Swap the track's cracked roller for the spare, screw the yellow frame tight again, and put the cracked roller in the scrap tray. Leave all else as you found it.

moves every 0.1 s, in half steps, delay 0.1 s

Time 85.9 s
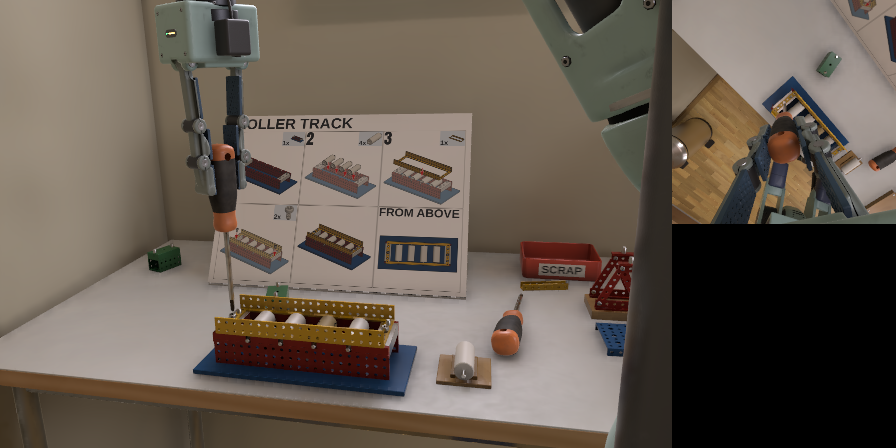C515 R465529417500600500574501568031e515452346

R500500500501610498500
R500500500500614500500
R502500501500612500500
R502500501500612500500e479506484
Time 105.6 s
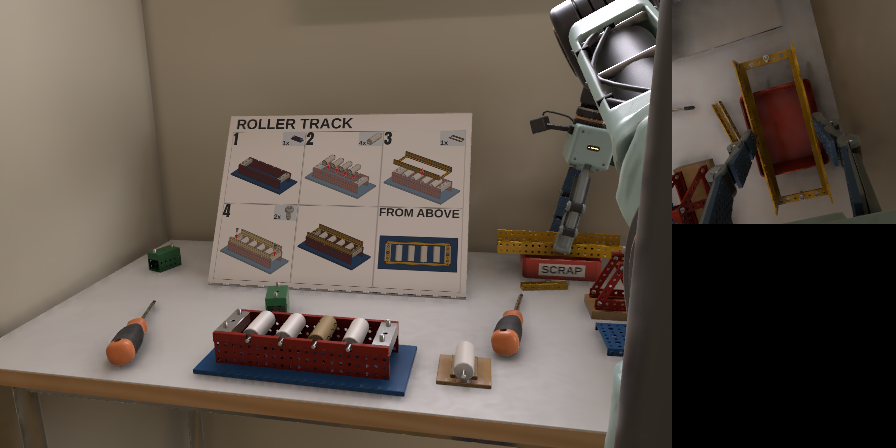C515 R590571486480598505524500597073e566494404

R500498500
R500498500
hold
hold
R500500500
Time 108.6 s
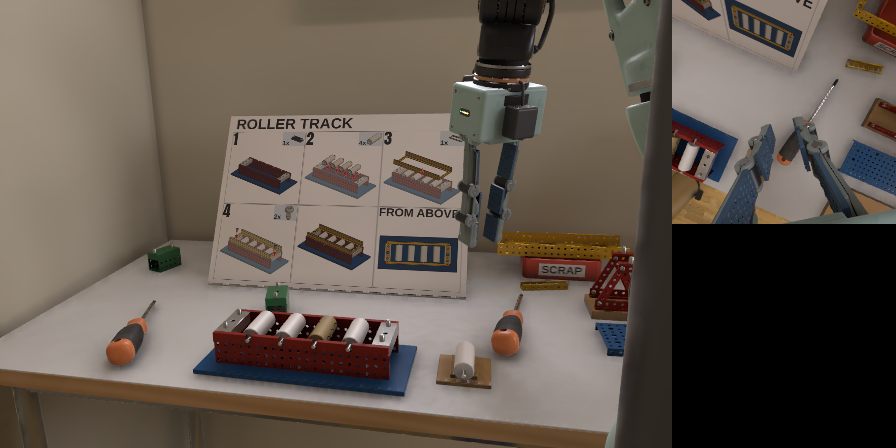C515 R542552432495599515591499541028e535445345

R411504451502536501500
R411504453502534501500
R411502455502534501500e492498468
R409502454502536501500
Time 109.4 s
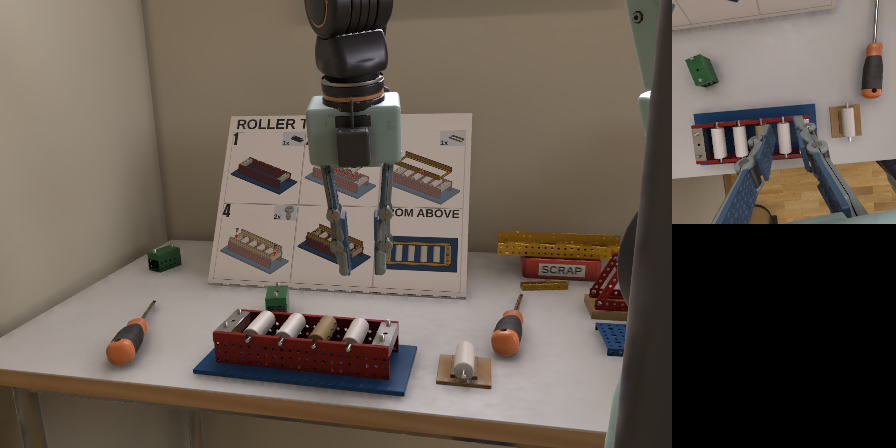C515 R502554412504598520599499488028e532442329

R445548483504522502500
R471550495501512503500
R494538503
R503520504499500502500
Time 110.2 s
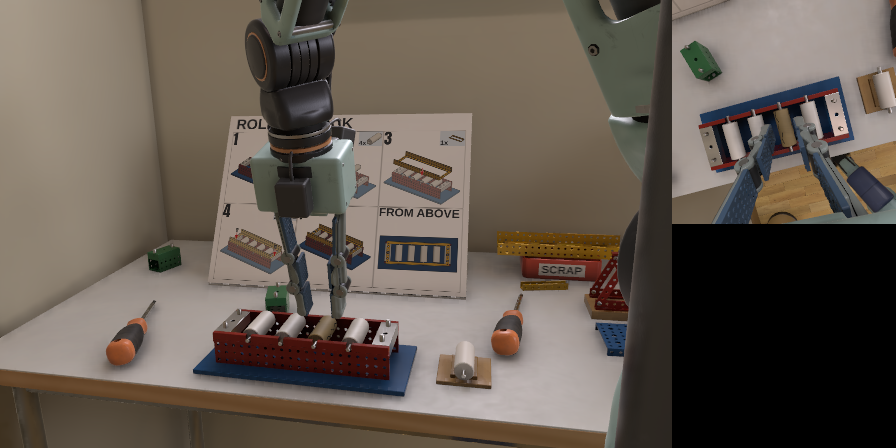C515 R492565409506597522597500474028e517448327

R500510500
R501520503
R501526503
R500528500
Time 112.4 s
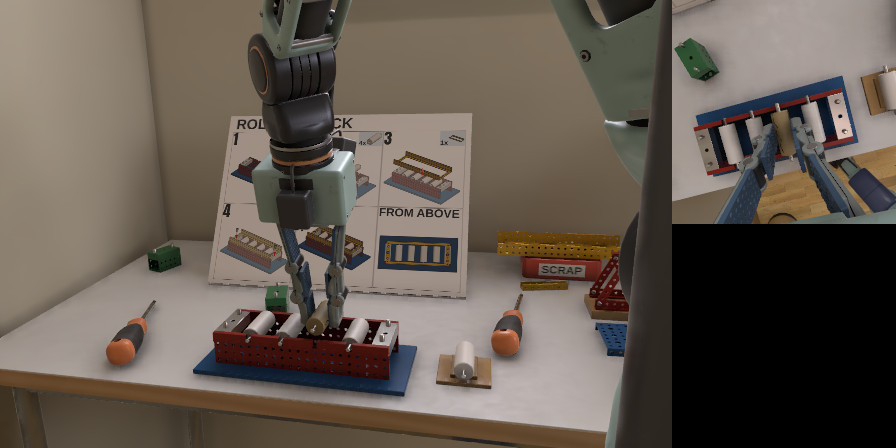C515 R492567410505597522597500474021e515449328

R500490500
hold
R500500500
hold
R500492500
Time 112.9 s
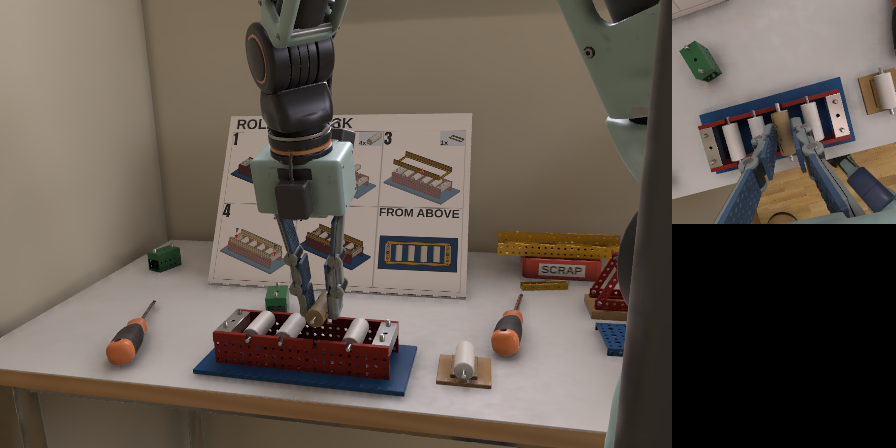C515 R492566410506597522597500474021e516448327

R500476500
R504452502
R510428508
R527426522
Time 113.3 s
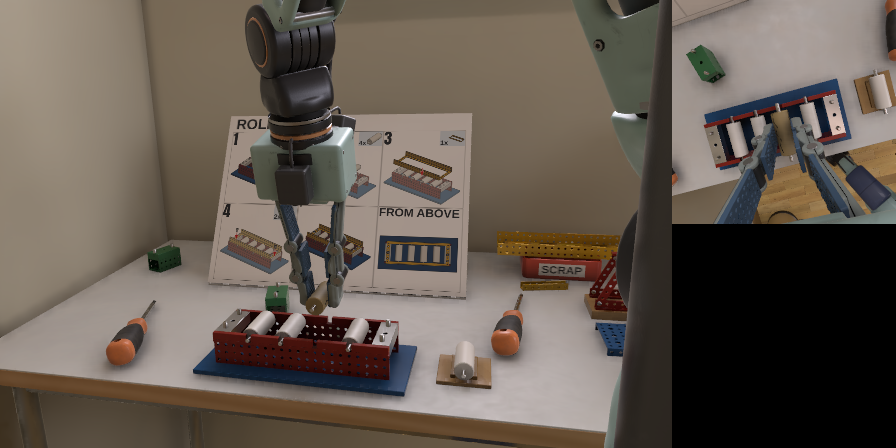C515 R493558410505597522597500475021e523445326

R555454544500498500500
R576480560
R584494567500498500500
R584504567501496498500
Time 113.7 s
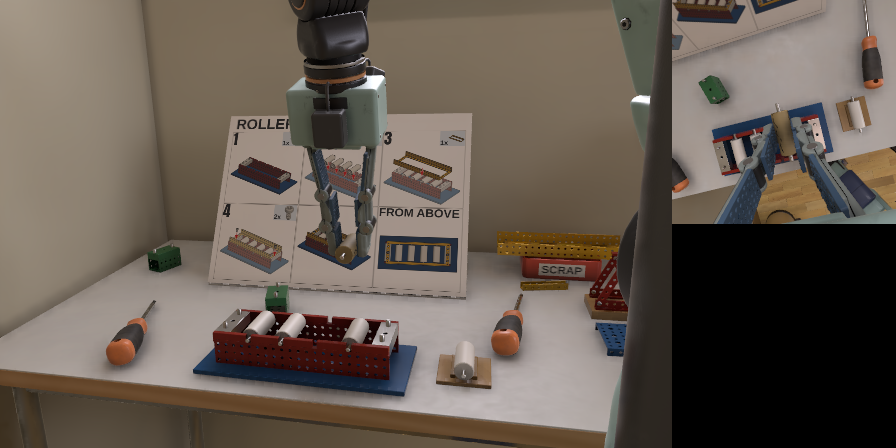C515 R503549418505598521597501475021e529443329

R581516565
R563538551501498498500e467518543
R536574529
R514596512
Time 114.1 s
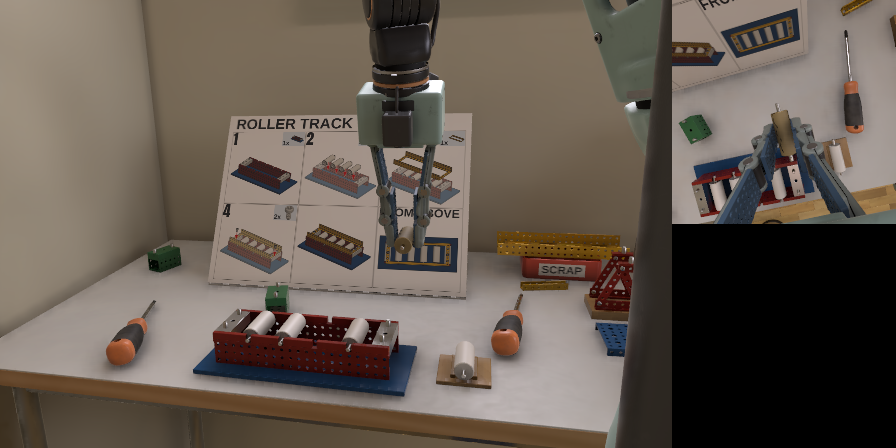C515 R520553432505598521597500478021e525446338

R504596502
R501582498
R499558497
R499534497
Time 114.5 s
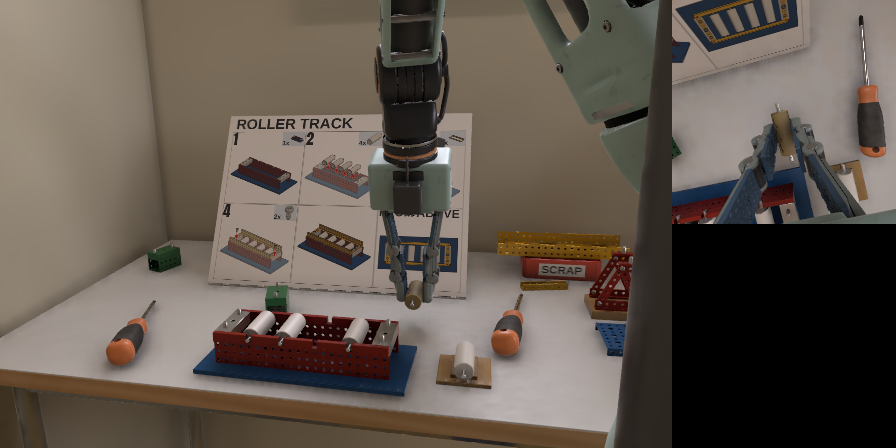C515 R522573433506598521597499478021e517452348

R498514499
R498502499
hold
hold
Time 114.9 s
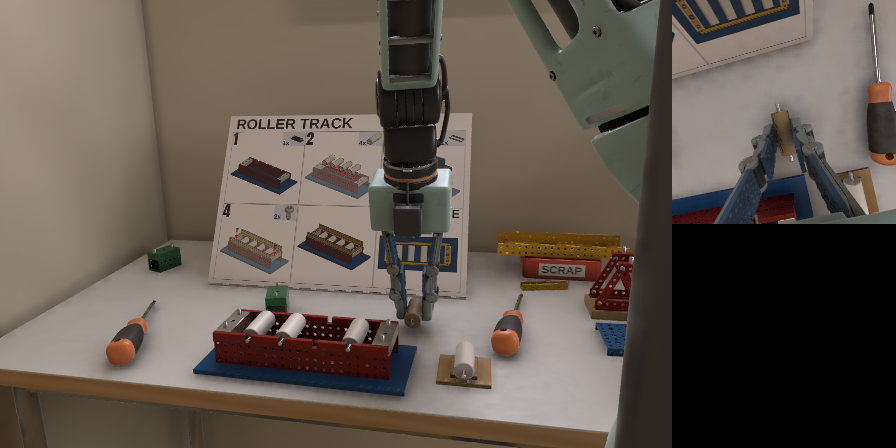C515 R522578433505597522598500478021e516453351

hold
R500502500
R500504500
R500508500
R500510500
R500510500
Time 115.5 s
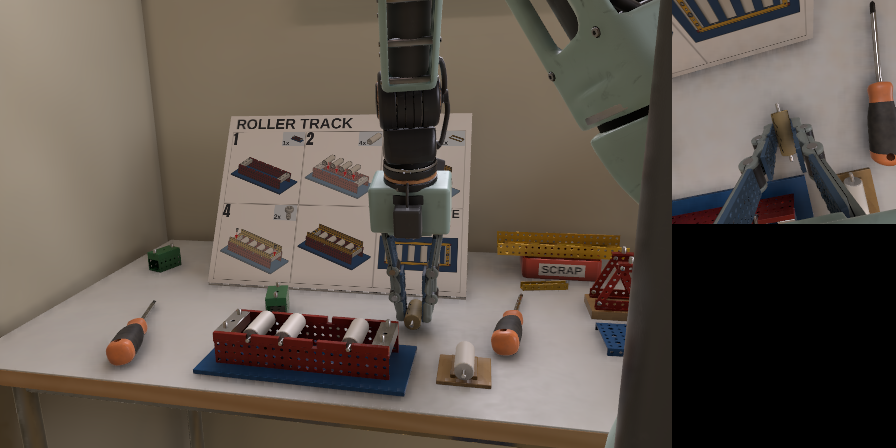C515 R522579433505597522598500478021e515453351

R500510500
R500512500
R500512500
R500500500
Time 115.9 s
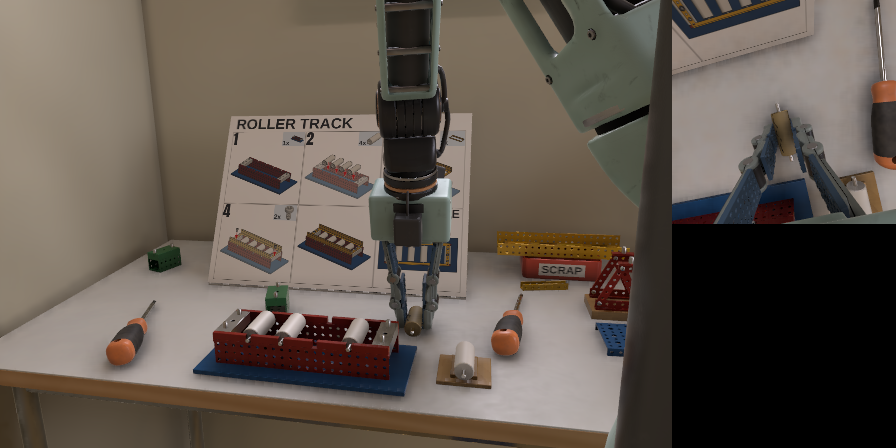C515 R522581433505597522597500478021e515454352

hold
hold
hold
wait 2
R498500499500500500519
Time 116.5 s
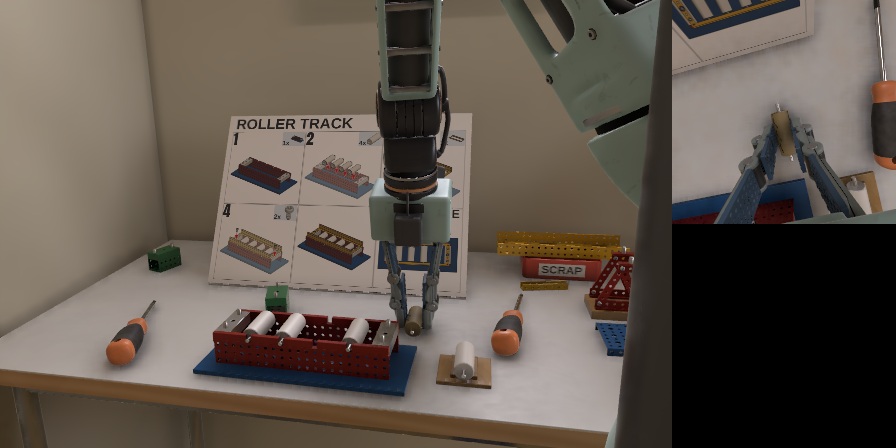C515 R522581433505597522598500478021e515454352

hold
hold
hold
R500498500
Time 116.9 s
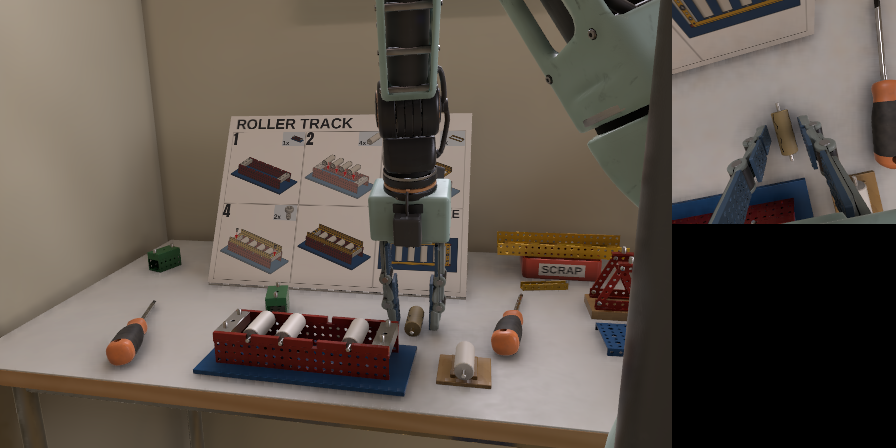C515 R522581433505597522598500478040e515454352

R500484500
R500466500
R500444500
R500426500
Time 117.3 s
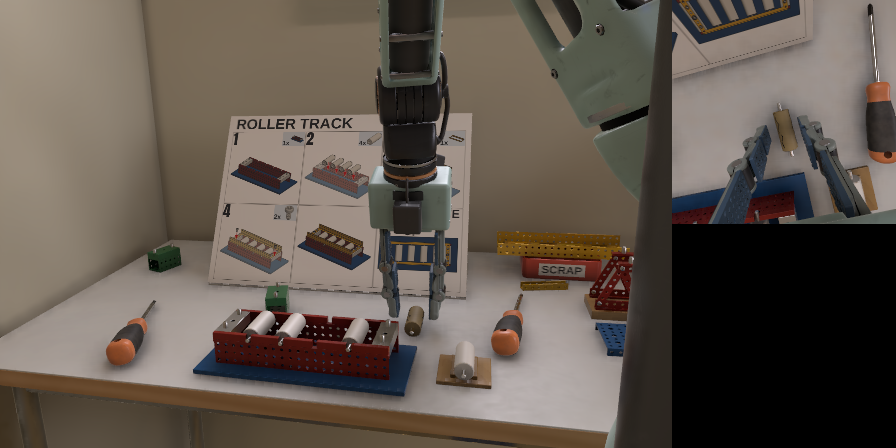C515 R522574433505597522598500478040e517451348

R502410496
R505406487499500502505
R513420459497500501500
R523442433496502500500
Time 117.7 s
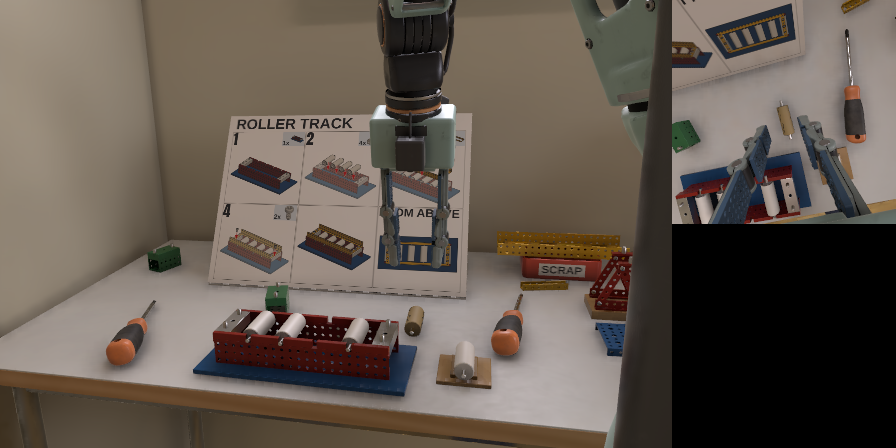C515 R523556431504597522598501478042e525446340

R528470417493502501500
R531494407491502500500
R532514406491500500500e653496479
R530528412493500501500
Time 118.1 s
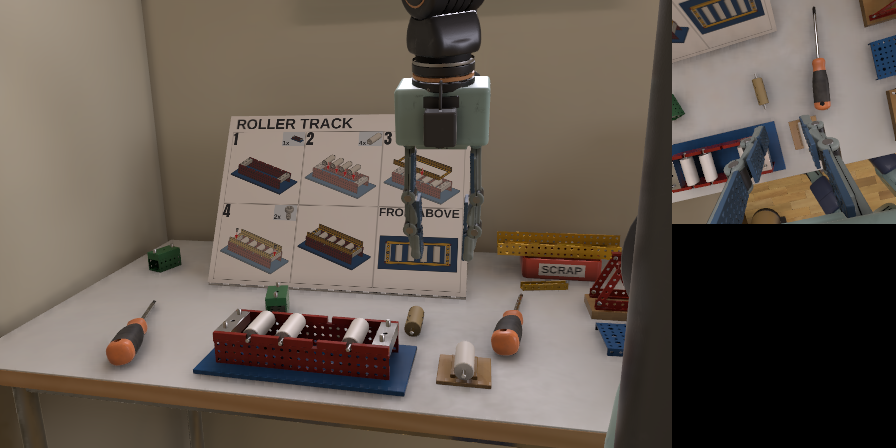C515 R530551410503598517597501477045e561440329

R524554440
R513576477496500500500
R504568497
R503544504
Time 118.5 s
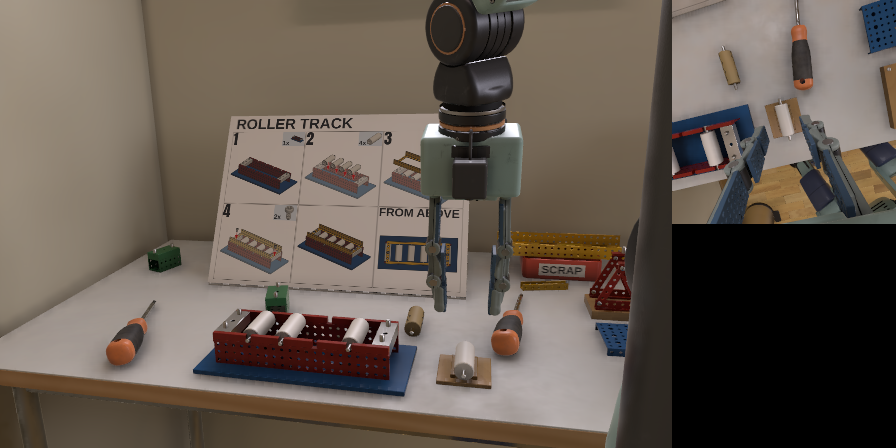C515 R533564402503599514597500477045e562440328

R503522504
hold
hold
R498514499
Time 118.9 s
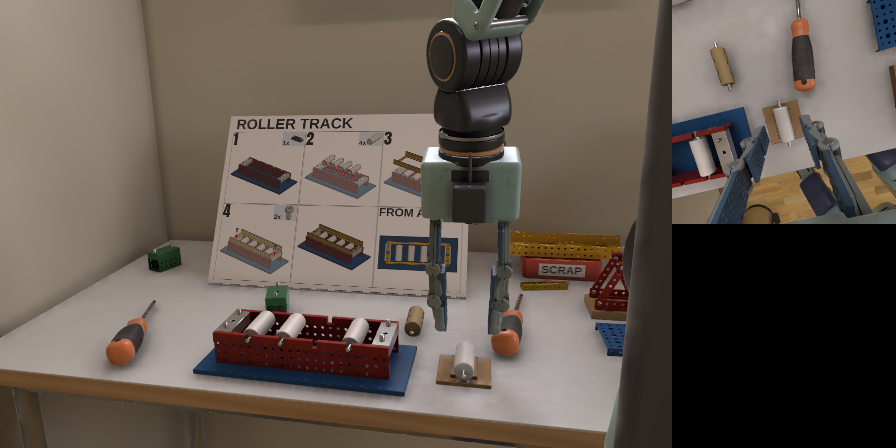C515 R533568403503599514597500477045e550440330

R496530500500502500500
R496536503
R499536502502500501500
R500532500
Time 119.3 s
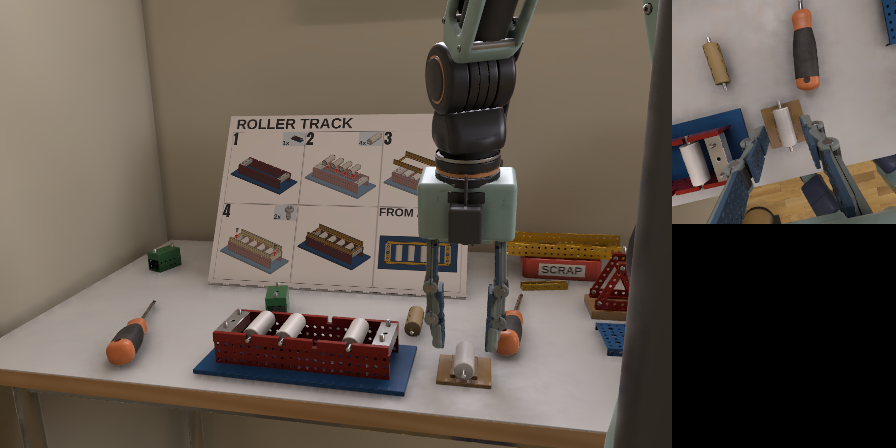C515 R533574403504599514597500476045e540441332

R500524500
R500512500
hold
hold
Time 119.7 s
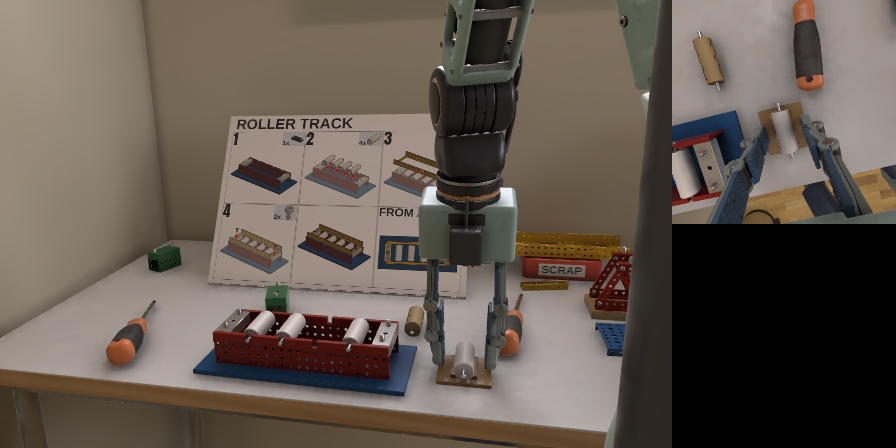C515 R533579403503599515597500476045e534443335

hold
R500500500500500500467
hold
hold
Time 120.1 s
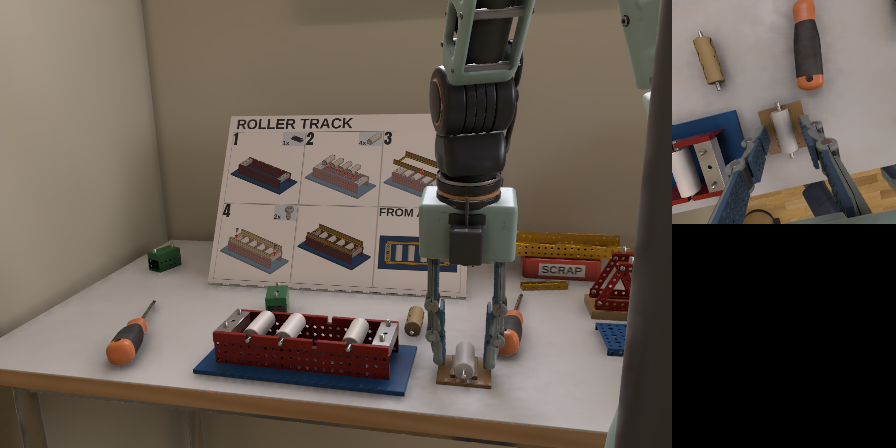C515 R533579403503599515597501476038e534443335

hold
hold
hold
hold
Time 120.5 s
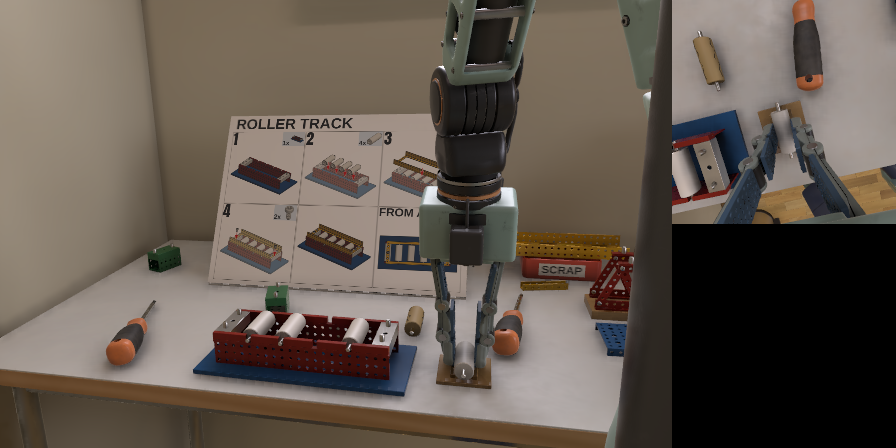C515 R533579403503599515597500476021e534443335

R500494500
R500486500
R500478500
R499474502e521494482
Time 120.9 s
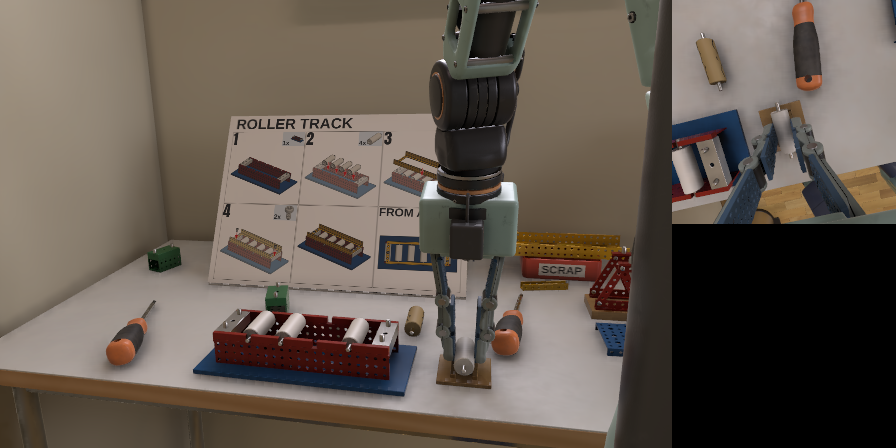C515 R533576403503599515597501476021e536442334

R500474500
R500478500
R500486500
hold
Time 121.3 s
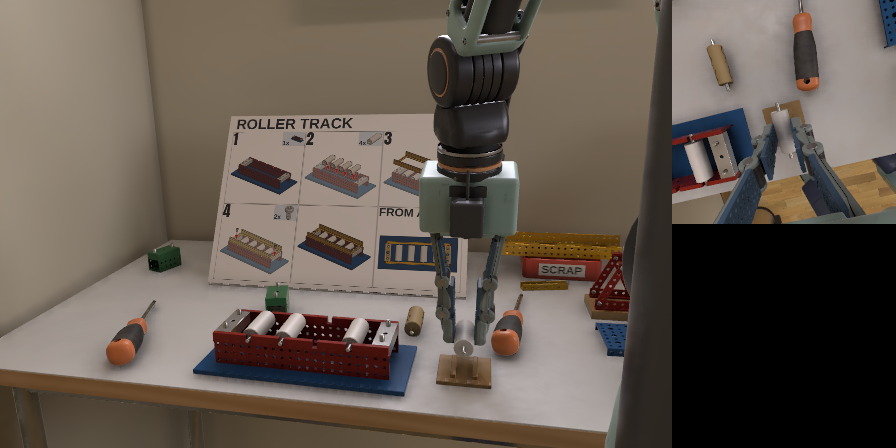C515 R533571403503599515597501476021e542441331

R500500500
hold
R500498500
R498482499
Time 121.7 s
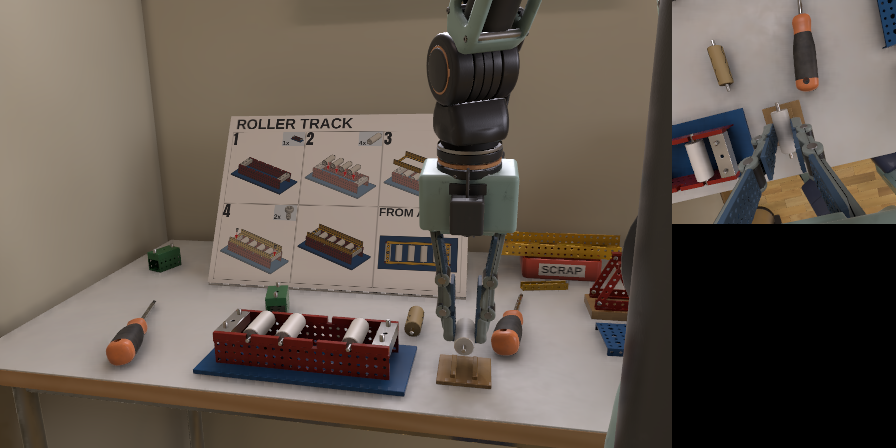C515 R533571403503599515597500476021e543441330

R498462499
R499436497e625500493
R496416500e612506487
R471416507e553506491
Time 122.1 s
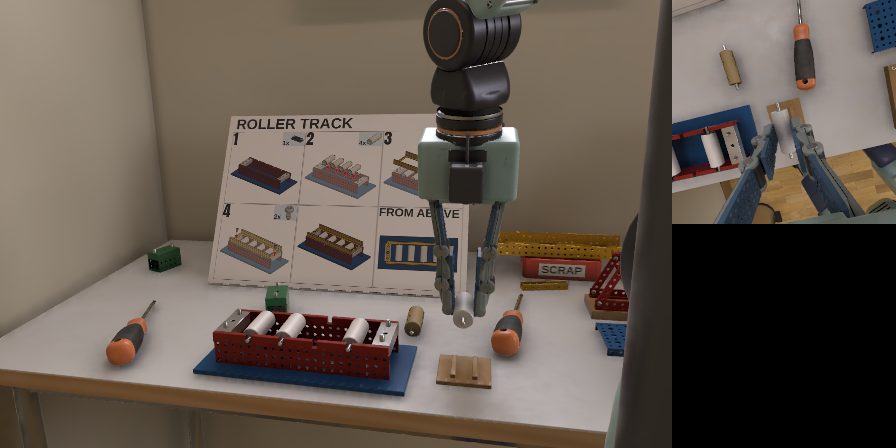C515 R532560403503599515597501477021e561440329

R440436510e485500503
R413466513e424492509
R398492515498502499500e382494508
R392502518500502500500
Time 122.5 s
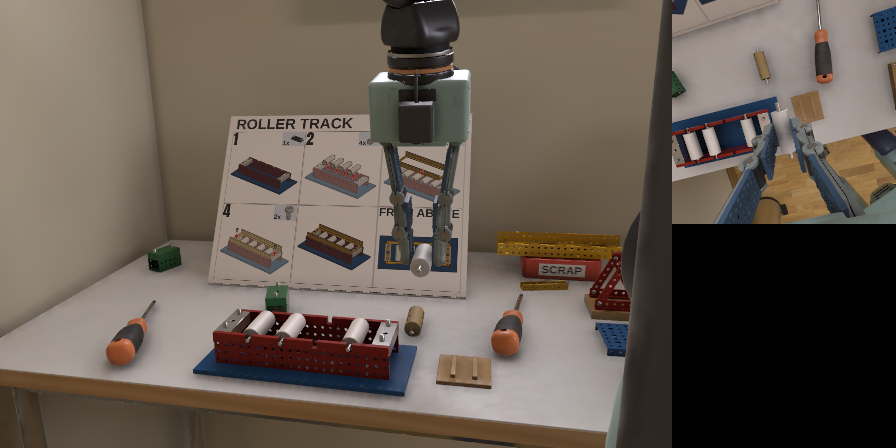C515 R518549405504599514597500476021e561440329

R396504518
R406522517
R422544514
R451568510
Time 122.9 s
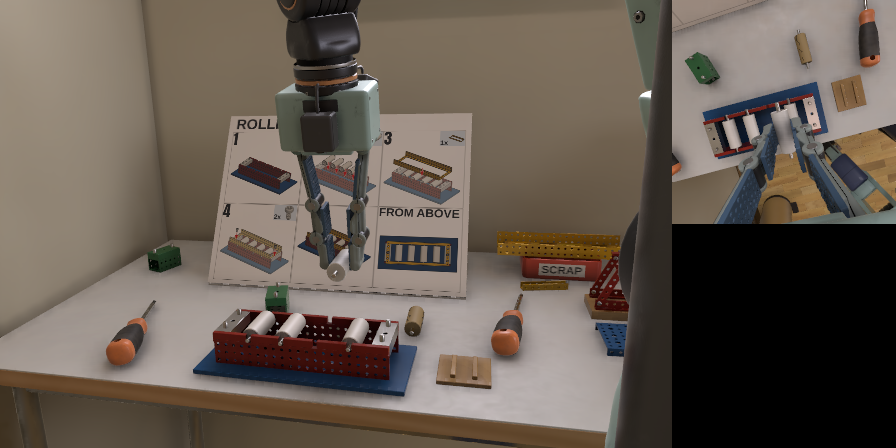C515 R496552409505599514597499475021e532443329

R482580504
R500564500501502503500
R503542499
R503522499
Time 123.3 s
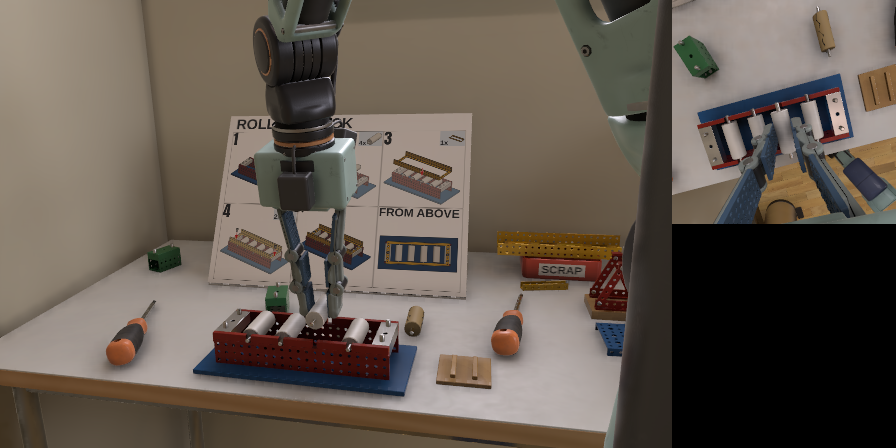C515 R492567410504599514597500474021e517448332

hold
hold
hold
hold
R499502502
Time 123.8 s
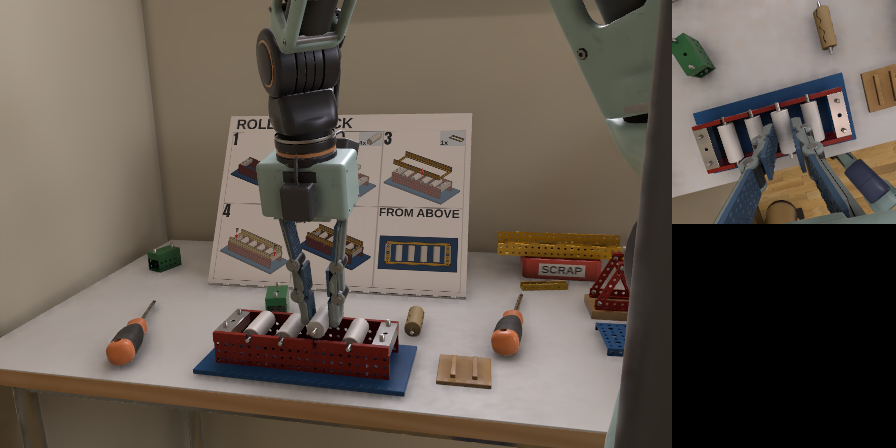C515 R492568410504599515597500474021e516448333

R499506502
R500510500
R500512500
R500512500
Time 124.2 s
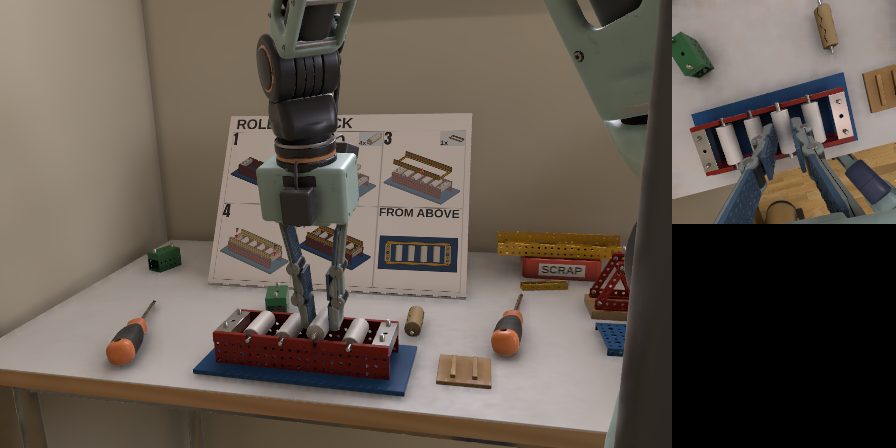C515 R492570410504599515597500474021e515449333

R500512500
R500510500
R500510500
R500512500
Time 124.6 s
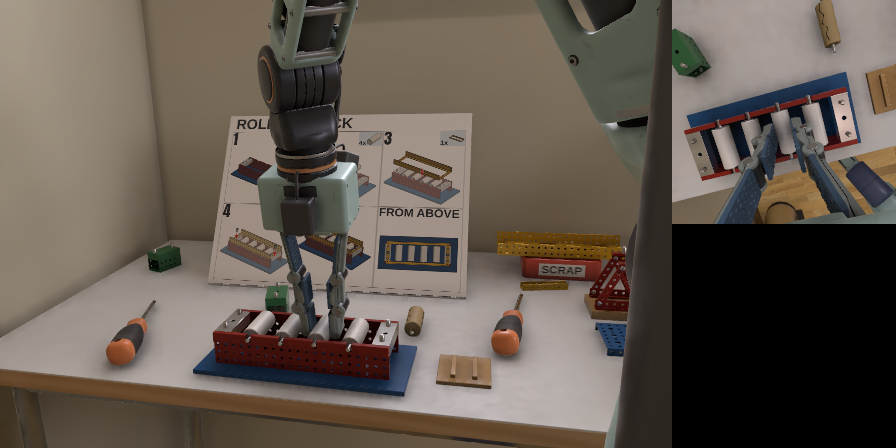C515 R492572410504599514597500474021e514450334

R500500500
hold
hold
hold
hold
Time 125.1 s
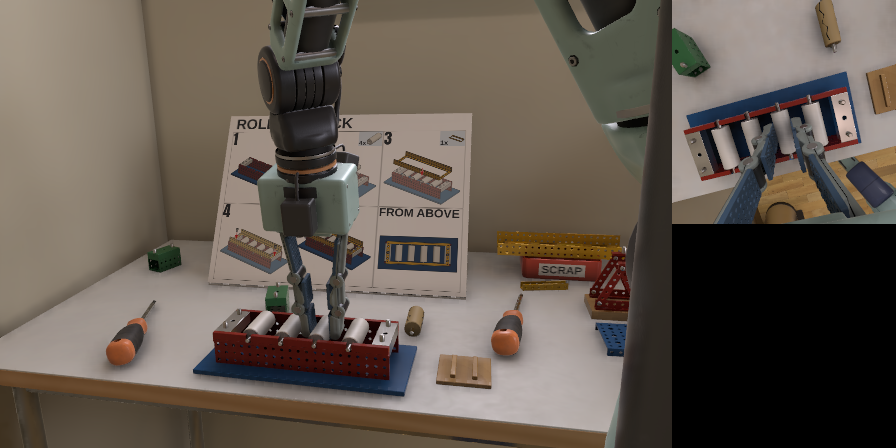C515 R492572410504599515597500474021e514450334

hold
R500500500500500500510
R500500500500500500507
hold
hold
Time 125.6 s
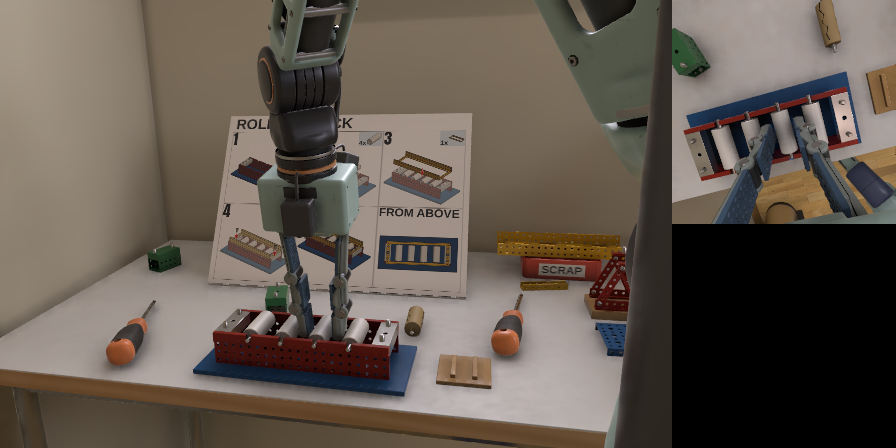C515 R492572410504599515597500474028e514450334

R500498500
R500484500
R500468500
R506446501500496500500
R517432507500490500540
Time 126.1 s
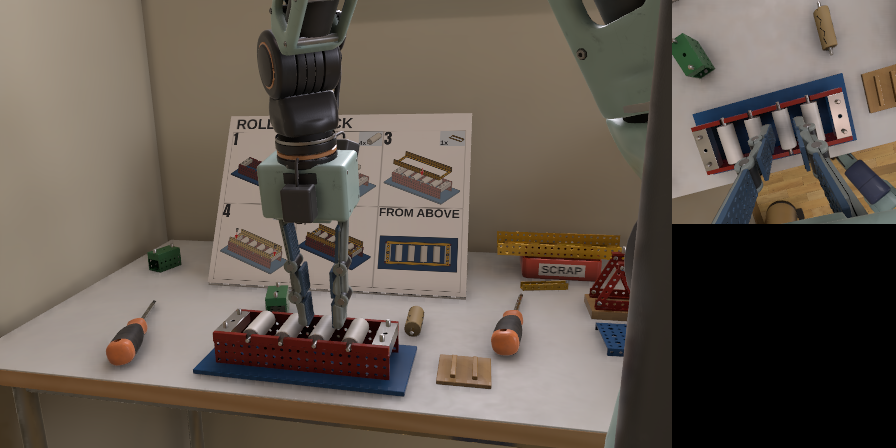C515 R493565410504599515597500476028e519447332

R546438521497478501540
R574458532496464500540
R592476537496456500540
R596486537496454500540
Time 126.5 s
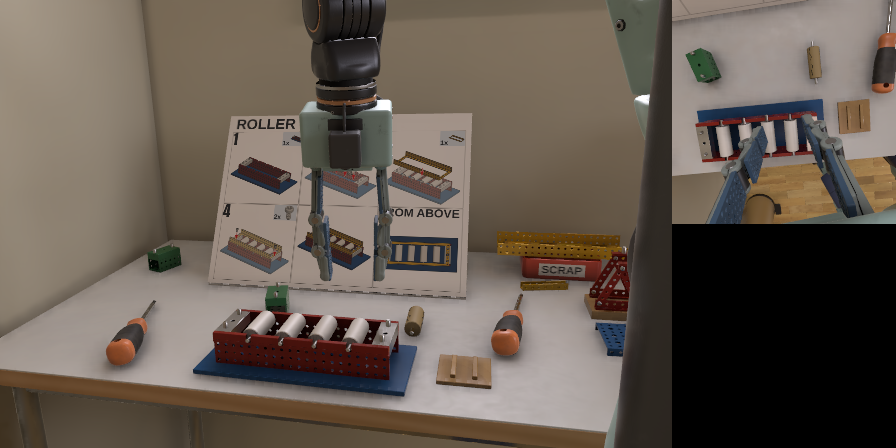C515 R504555415500599514600501495056e530444333

R595492539498452499527
R592492540500452500500
R595492539500454500500
R596494542500452500500e500508534
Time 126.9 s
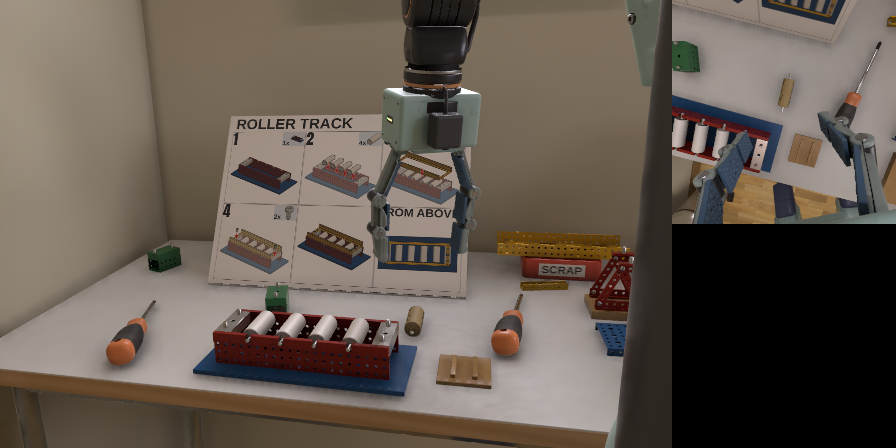C515 R526553423495599511595502531090e537443337

R593496547501452503500e493512546
R589496549501452503500
R591496555502452501500
R586496559504452502500
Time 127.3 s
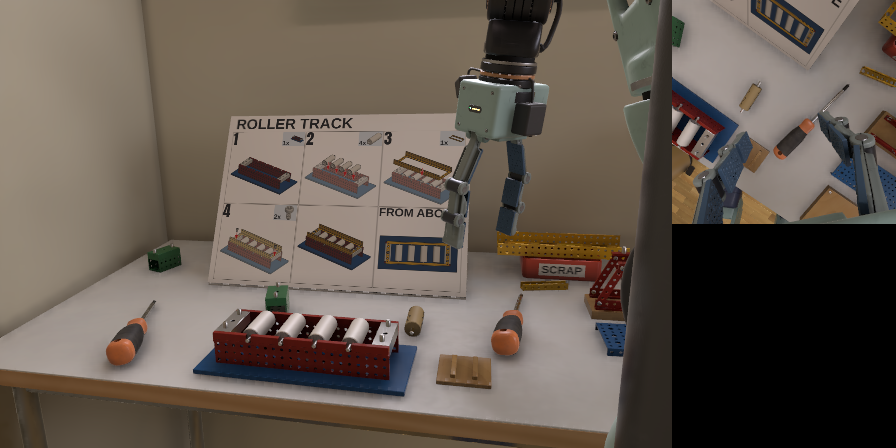C515 R546552433489599508578503563090e537445348

R583498562505452503500
R582498563505454503500
R581500565505456503500
R579502569505458503500e536546579
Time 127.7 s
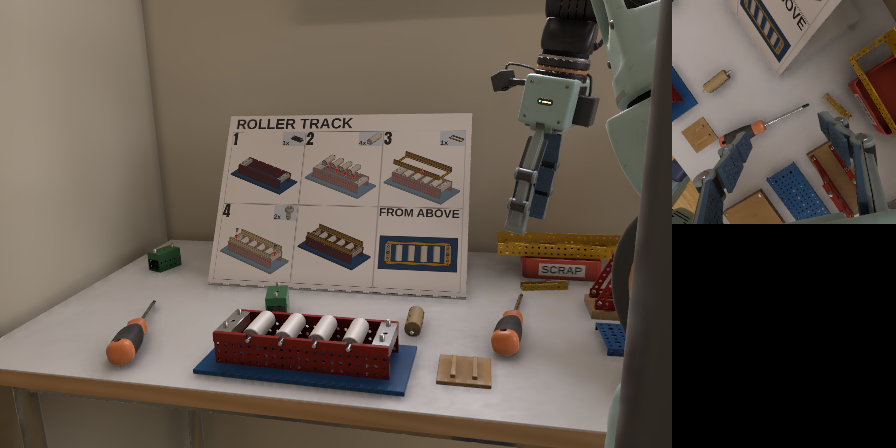C515 R565551447484599506550503586090e541452365

R574508573506464501500e538554580
R567514578506472501500e544562577
R558520582505482503500e548570574
R550526587504490502500
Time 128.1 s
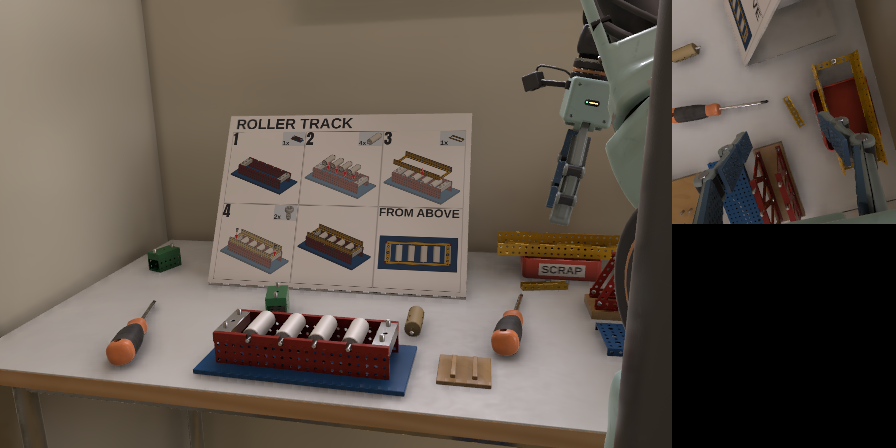C515 R581553464481598504527501596090e551464383

R543530588
R536528584
R528522566
R519516545
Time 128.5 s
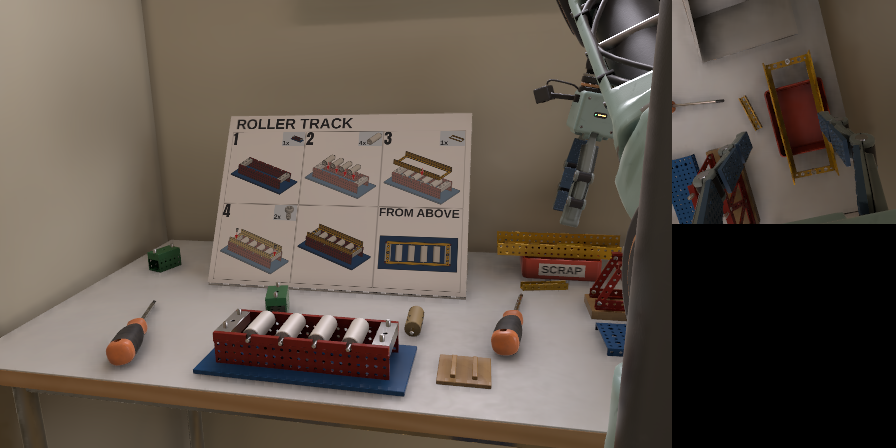C515 R590559482480598504524501597090e563484399

R508506523
hold
hold
hold
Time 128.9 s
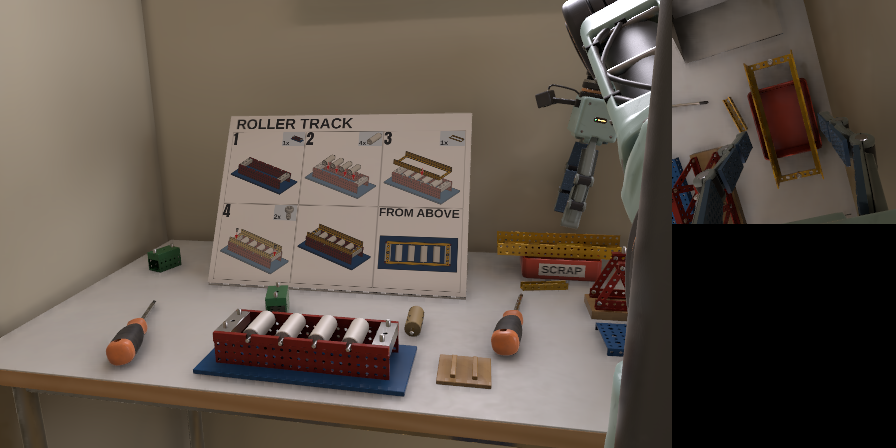C515 R592560486480598505524500597090e569493403

R500514500
R500530500
R500540500
R500540500
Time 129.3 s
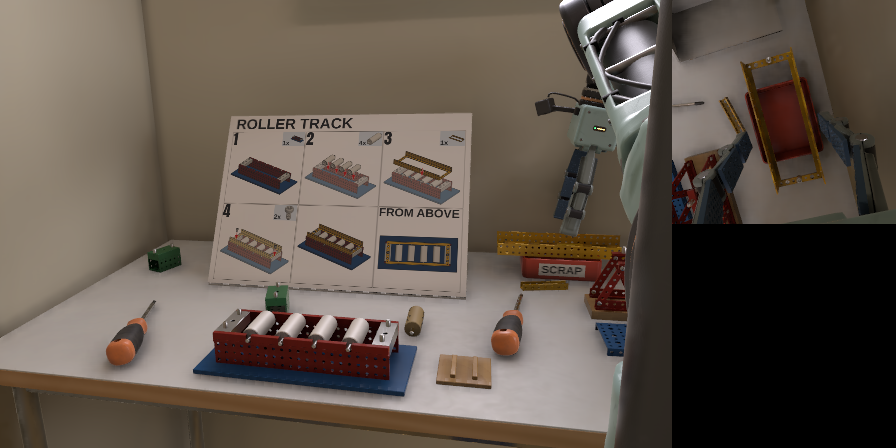C515 R592565486480598505524500597090e568493403

R502532501
R503524499
R501512498
hold
